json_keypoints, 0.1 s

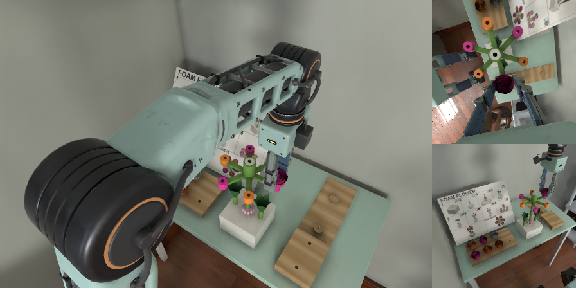R 476 -7 297, 0 0 -100, 100 0 0, 47. Base. Camera 84 -157 842, 53 43 -73, 58 -81 -6
{"arm": {"points": [476.4, -6.8, 417.0, 443.0, -6.8, 297.0, 509.7, -6.7, 297.0]}, "base": [0.0, 0.0, 0.000]}

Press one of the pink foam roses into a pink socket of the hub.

{"arm": {"points": [476.4, -6.8, 412.0, 447.8, -6.8, 292.0, 504.9, -6.8, 292.0]}, "base": [0.1, 0.1, 0.000]}
